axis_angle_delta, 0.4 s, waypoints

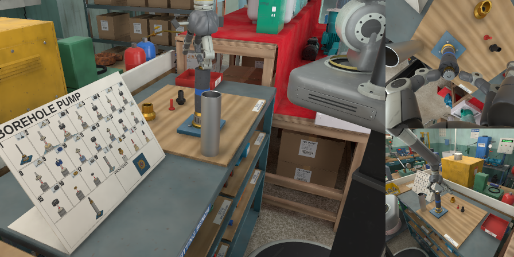R 483 145 252, 2 -2 -100, 88 -48 3, 38, tips 0 -32 158, 30 125 157, 0 30 160, -30 125 156. Base. Camera -238 860 546, 65 -60 -47, -68 -73 0

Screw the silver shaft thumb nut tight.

position: 0.1 0.2 0.0; rotation: 0.01 0.01 1.00 46.0; thumb: 0.0 0.0 0.0; index: 0.0 0.0 0.0; middle: 0.0 0.0 0.0; ring: 0.0 -0.1 0.1
base: 0.0 0.0 0.0
